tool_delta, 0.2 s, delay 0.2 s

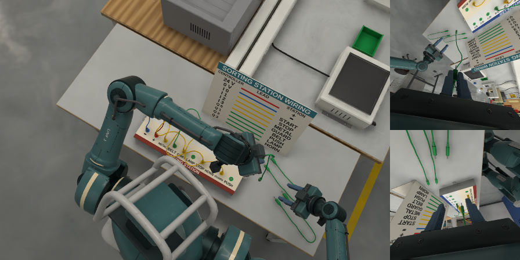R 350 1315 147, -51 77 39, -61 0 -79, 49. L 194 997 211, 51 86 8, -15 0 99, 10. Base. Camera 1511, 1 96 28, 100 -1 0

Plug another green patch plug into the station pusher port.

R500500500 L500500500500500500490 B500500500
